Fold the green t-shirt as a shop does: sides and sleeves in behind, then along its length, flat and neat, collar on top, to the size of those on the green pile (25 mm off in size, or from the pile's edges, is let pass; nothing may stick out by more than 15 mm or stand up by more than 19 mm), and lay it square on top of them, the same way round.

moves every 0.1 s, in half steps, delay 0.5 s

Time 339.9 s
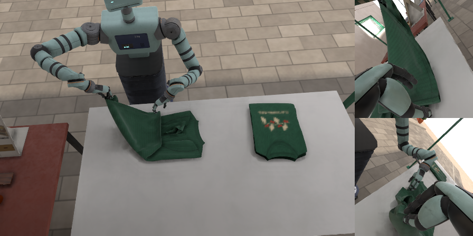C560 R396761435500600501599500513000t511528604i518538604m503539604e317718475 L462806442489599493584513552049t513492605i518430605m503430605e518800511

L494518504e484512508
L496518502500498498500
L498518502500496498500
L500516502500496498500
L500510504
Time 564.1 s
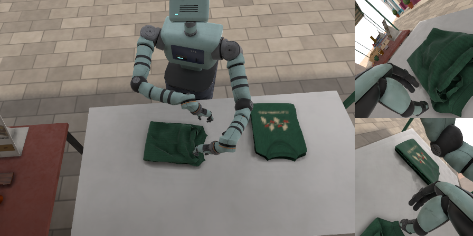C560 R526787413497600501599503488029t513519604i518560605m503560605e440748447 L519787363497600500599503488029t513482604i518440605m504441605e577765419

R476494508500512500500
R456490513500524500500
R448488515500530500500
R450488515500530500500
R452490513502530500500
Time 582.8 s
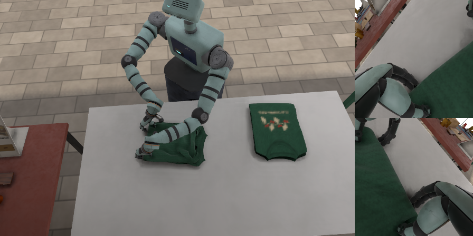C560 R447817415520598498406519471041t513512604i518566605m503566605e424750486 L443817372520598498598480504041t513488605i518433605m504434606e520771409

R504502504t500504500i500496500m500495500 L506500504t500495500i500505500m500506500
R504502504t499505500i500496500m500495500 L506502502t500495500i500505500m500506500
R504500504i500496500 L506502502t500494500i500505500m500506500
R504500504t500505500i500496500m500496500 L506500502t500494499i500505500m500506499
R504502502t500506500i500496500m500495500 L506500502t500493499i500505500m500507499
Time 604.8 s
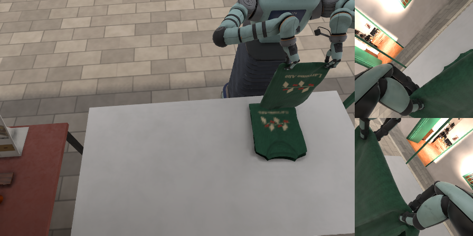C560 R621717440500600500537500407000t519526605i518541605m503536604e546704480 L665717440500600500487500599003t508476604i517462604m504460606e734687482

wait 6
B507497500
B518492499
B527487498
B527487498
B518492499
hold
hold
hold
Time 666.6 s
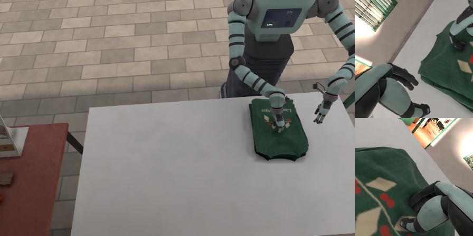C560 R629806406500600499520499402025t513521604i518558605m503558605e575757485 L674783409500600500529500596042t513488605i518434605m503433605e732740485

L500524486500484500500
L500526488500484500500
Ri500503500 L498528488498486498500
L498528488498488498500
L498528488500488500500
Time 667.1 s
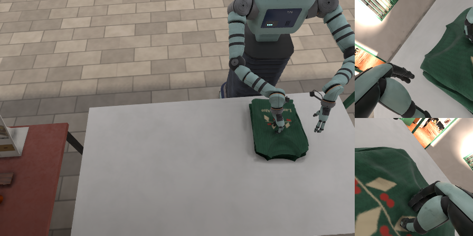C560 R629806406500600499520499402025t513521604i518558605m503558605e575757485 L675790403500600500515500599081t512509604i518412605m503412605e726743483

L498528492500488500500
L498528496500488500500e478506496
L496530500e482506496
L490528502498498500500
L492518502
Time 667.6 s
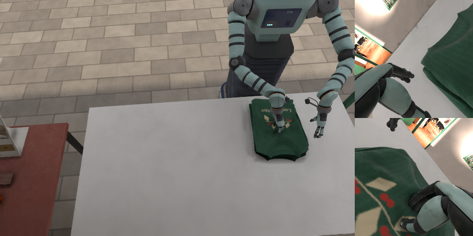C560 R629806406500600499520499402025t513520604i518558605m503558605e575757485 L675798399500600500501500600081t512509604i518411604m503412605e720747482

Rt500503500i500499500m500499500 L498506500
Rt501508498i500495499m500497499
Rt501512498i500493499m500496499
Rt501509498
Ri500496499
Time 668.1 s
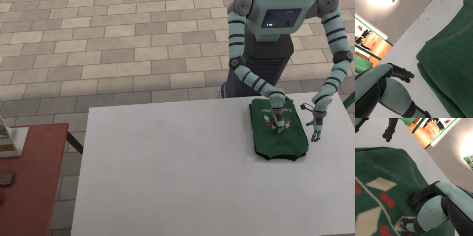C560 R629806406500600499520499402025t513521604i518558605m503558605e574757485 L674807398500600500493500600081t512509604i518411604m503412605e715749481

Rt500501500i500498500
Rt500499500i500499500
Rt500498501
Ri500499500m500499501
Rt500498501
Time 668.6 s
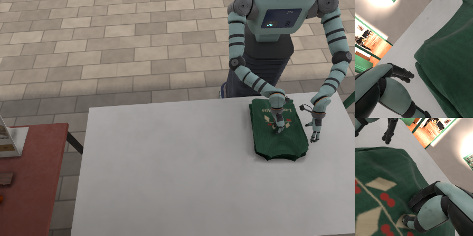C560 R629807406500600499520499402015t513528603i518555605m503555604e575757485 L674808398500600500493500600081t512509604i518411604m503412605e714750482

Rt500497501
Ri500500501 L496496502
L492496502500498500500
L488498502500496498500
L486498500500496498500
L486496500500496500500
L486496502500496500500
L486498502500496500500
L488498500
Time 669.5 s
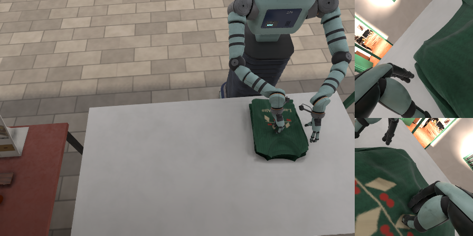C560 R629806406500600499520499402016t513527604i518555605m503555605e574757485 L673808398500600500492500600081t512509604i518411604m503412605e714750481

L488496500500498500500
L488496502500496500500
L492496502
L494498502
L494498502
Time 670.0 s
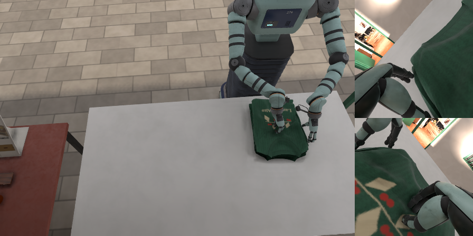C560 R629806406500600499520499402016t513527604i518555606m503555605e574757485 L669808398500600500488500599081t512509604i518411604m503412605e710750481

hold
hold
Lt501501500
hold
hold
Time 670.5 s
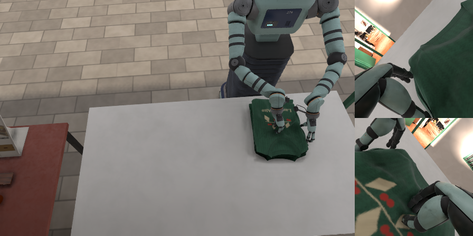C560 R629806406500600499520499402016t513527604i518555606m503555605e574757485 L667808398500600500487500599081t512509604i518411604m503412605e707750480

Li499500500
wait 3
Li501500500
L502496502
L512496502
L522498504500502500500
L522498508
L516496512
L510496518
L504496522
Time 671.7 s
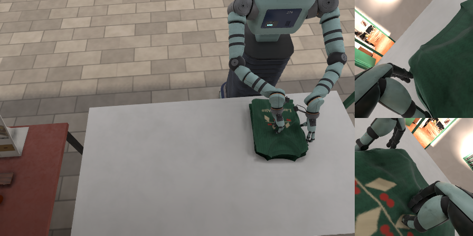C560 R629806406500600499520499402016t513527604i518555605m503555605e574757485 L667808398500600500487500599081t513510603i518412605m503412605e707750480

L504496526
L502498528
L500498526
L498498524
L494498524
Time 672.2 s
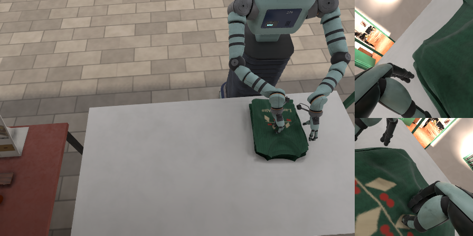C560 R629806406500600499520499402016t513527604i518555605m503555605e574757485 L671808400500600500488500599081t513510603i518412605m503412605e713751482

L492498522
L494500514
hold
hold
hold
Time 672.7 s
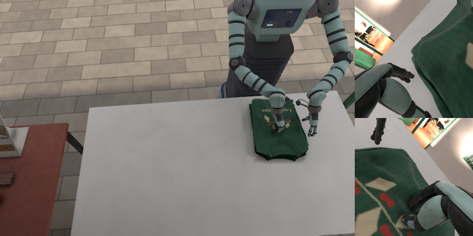C560 R629806406500600499520499402016t513527604i518555605m503555605e574757485 L672807407500600500488500599081t513510603i518412605m503412605e719753485

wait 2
L494496500500502502500
L488496500
L486498500e488494492
L486498500
L486496500
L486496500
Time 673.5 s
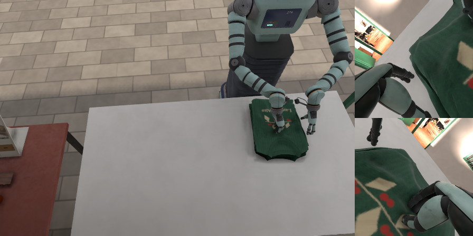C560 R629806406500600499520499402016t513527604i518555605m503555605e574757485 L671808409500600500487500599081t513510603i518412605m503412605e720754486

L486498500
L488498500
hold
L496496502
hold
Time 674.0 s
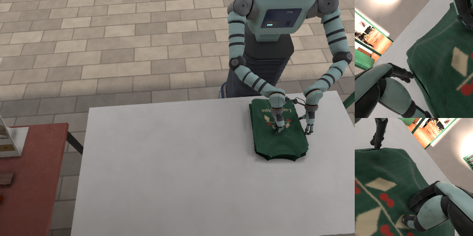C560 R629806406500600499520499402016t513526604i518555605m503555605e575757485 L668808409499600500488500599081t513510603i518412605m503412605e718753485

L500494502t499500500
L506488500
L512480500
L512472498
L510466496
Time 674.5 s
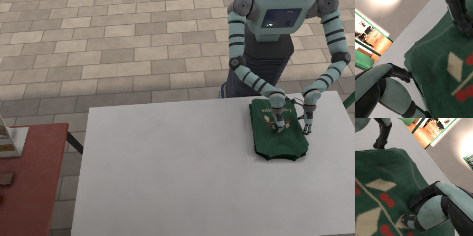C560 R629806406500600499520499402016t513526604i518555605m503554605e575757485 L665808409499600500488500599081t513510603i518412605m503412605e716754484

L506462490
L500462486
L498474490
hold
hold
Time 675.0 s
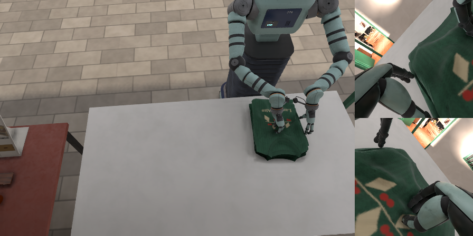C560 R629806406500600499520499402016t513526604i518555605m503554605e575757485 L667804408499600500488500599081t512510603i518412605m503412605e718752484

hold
hold
R498502504
R498496504t499496501i500502500m500501500 L500496500
R498488504t499493501i500505500m500505500 L498492492500504500500
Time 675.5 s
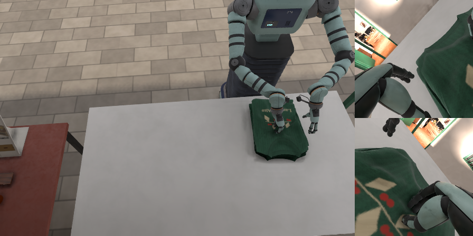C560 R629806406500600499520499402016t513526604i518555605m503554605e575757485 L668797406499600500488500599081t512510603i518412605m503412605e718749483

R498480504t500491501i500507500m500507500 L494488482502506500500
R498470502t500492500i500507500m500507500 L492488480502506500500
R496462502 L492490480500506500500
R494464504i500502500m500502500 L492494480500506498500
R490468504 L490496480500506498500
R484472506500502500500 L488498480502506500500
R476476508 L486498478502506500500
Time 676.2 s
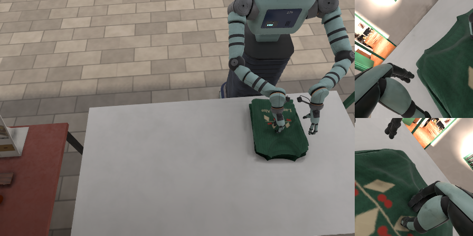C560 R629804406500600500520500402024t513521605i518558605m503558605e574757485 L668796403499600501491499600081t512510603i518412605m503412605e717748481

R470478510 L484500480500506500500
R466478510502502500500 L486500482498506500500
R466478512 L486502484500506500500
R466478512 L486504484500506500500
R470476510500502500500 L488506484500504500500
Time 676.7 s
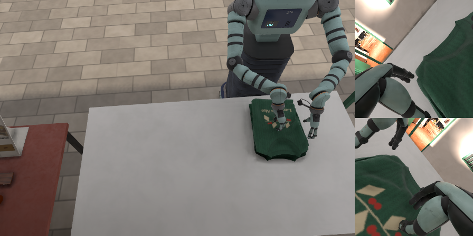C560 R626796407500600500519500402034t513516604i518563605m503562605e570755484 L665796397500600503496497600081t512510603i518412605m503412605e710745479

R474476510 L490508486500504500500
R474476510500502500500 L490512488500506500500
R476474512 L490516492
R478472512502502500500 L494518498500502500500
R478472512502504500500 L500520504
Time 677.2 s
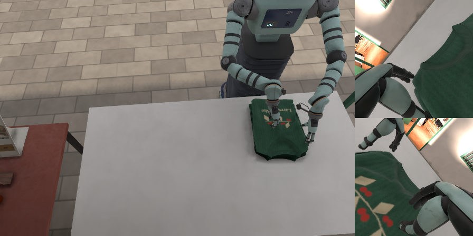C560 R617790409500600500518500402034t513516604i518563605m503562605e562755486 L661797391500600504502496600081t512510603i518412605m503412605e701743476

R478472512 L500522506
R480476514500502502500 L502520506
R488484510 L502510508
R496492504 Lt501500500
hold
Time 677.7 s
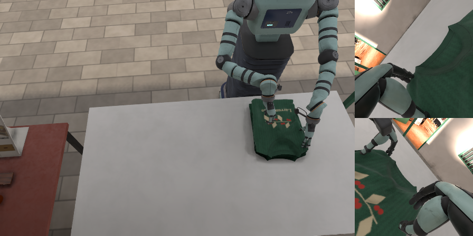C560 R611784412500600501516500401034t513516604i518563605m503562605e556755487 L658802388500600505506495600081t512510603i518412605m503412605e688740476

hold
hold
hold
R502496502 Lt500499500
R504496502
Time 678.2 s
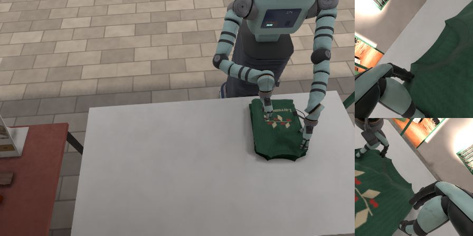C560 R606780414500600501514501401034t513516604i518563605m503562605e552754488 L658807388500600505506495600081t512510603i518412605m503412605e680739477

hold
hold
hold
L504494506e510504500
L506496506e516506500
Re498494498 L510496508e518506500
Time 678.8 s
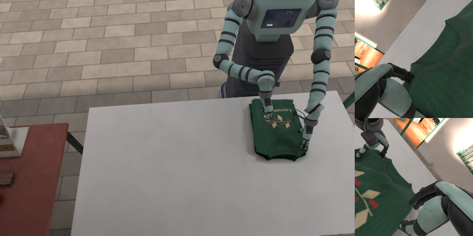C560 R607780414500600501514501401034t513516604i518563605m503562605e552754488 L658807388500600505506495600081t513510603i518412605m503412605e680739477

L508496508e516504500
L508496508e514504500
L508496508e514506500
L508496508e512504500
L508496508e510504500
L508496508e508504502
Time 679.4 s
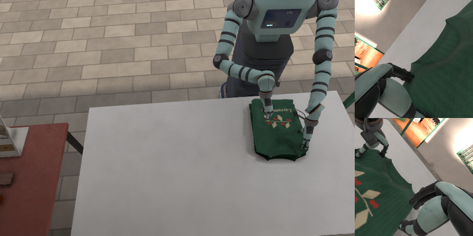C560 R607780414500600501514501401034t513516604i518563605m503562605e552753488 L659807387501600505506495600081t513510603i518412605m503412605e683740476

L508496508t499500499
hold
hold
Lt500499500m500499500
Lt500496501
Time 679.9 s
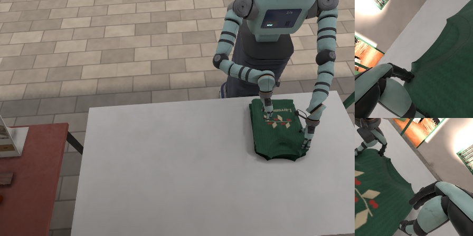C560 R607780414500600501514501401034t513516604i518563605m503562605e552753488 L660807388500600505506495600081t513509603i518412605m503412605e687741476

Lt501495502
Lt501496501
hold
Lt500499500
hold
hold
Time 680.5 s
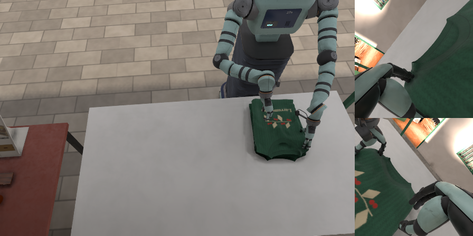C560 R607780414500600501514501401034t513516604i518563605m503562605e552753488 L661807388500600505506495600081t513509603i518412605m503411605e689742476

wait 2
Lm500501500
hold
L502490506
L502484506
L502476506t500501500
L502468506t500503500
L502462510t500504500
L504458514500502500500
L506460518498504500500
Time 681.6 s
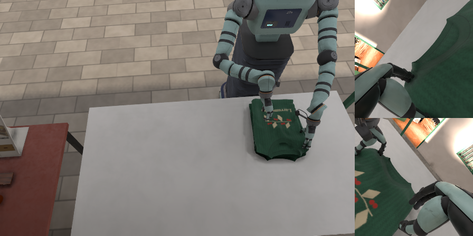C560 R607780414500600501514501401034t513516604i518563605m503562605e552753488 L661806388500600505506495600081t513506604i518412605m504411605e690742476

L510462520498506500500
L514466522498508502500
L516466526498508502500
L518468528500510500500
L518470530500510500500e546492509
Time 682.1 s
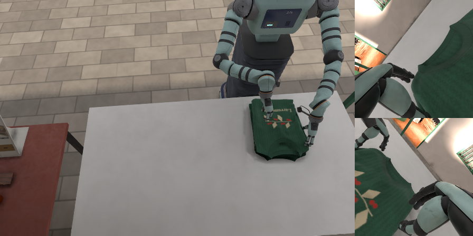C560 R607780414500600501514501401034t513516604i518563605m503562605e552753488 L662799389501600504507496600081t513509604i518412605m504412605e698741476

L518472532498510502500e548492511
L518474534498510502500
L518474532498508500500
L516476532500508500500
L514476534
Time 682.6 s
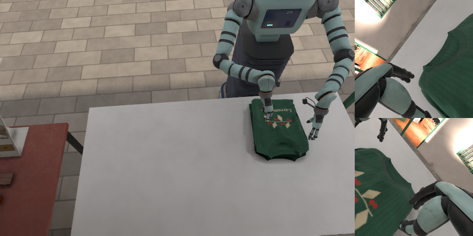C560 R607780414500600501514501401034t513516604i518563605m503562605e552753488 L666790395501600502514498599081t513510604i518412605m504412605e712741478

L514476534500504500500
L513478536500506500500
L513480536
L513480538502504500500
L511484536502504500500
